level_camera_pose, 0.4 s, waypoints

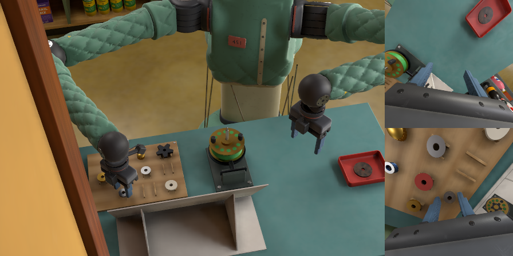R -270 1485 1058, 0 100 0, 78 0 -63, 41. L 281 1311 1089, 0 100 0, 68 0 -73, 75. Camera 1514, -3 75 66, 100 4 0
R433871515500600500578500437041 L570828522500600500568500427075

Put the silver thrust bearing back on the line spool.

R433873514500600500578500437041
